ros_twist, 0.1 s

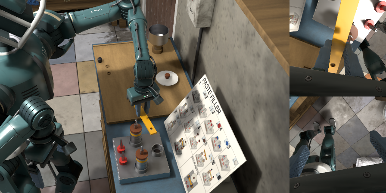R 310 -279 389, 0 0 -100, 0 -100 0, 110. L 438 148 208, -1 1 -100, -75 -67 0, 23. Base. Camera 695 -754 1227, -19 68 -71, 95 30 3

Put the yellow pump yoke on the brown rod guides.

right_twist: {linear: {x: 0.000, y: 0.000, z: 0.000}, angular: {x: 0.00, y: 0.00, z: 0.00}}
right_gripper: {position: 0.110}
left_twist: {linear: {x: 0.006, y: -0.145, z: -0.033}, angular: {x: -0.03, y: -0.03, z: -0.56}}
left_gripper: {position: 0.000}
cmd_vel: {linear: {x: 0.000, y: 0.000}, angular: {z: 0.00}}
